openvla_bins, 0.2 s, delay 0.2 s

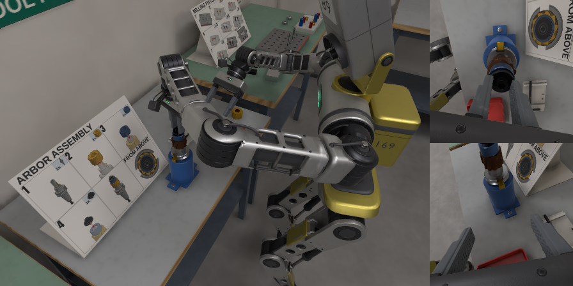R 5 -124 1044, -50 86 2, -76 -46 46, 78. L -115 -51 919, -1 71 70, -69 -51 51, 24. Base. Camera 1642, 1 -72 -70

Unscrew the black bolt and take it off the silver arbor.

128 128 128 128 128 128 180 128 128 128 127 187 188 56 128 128 128
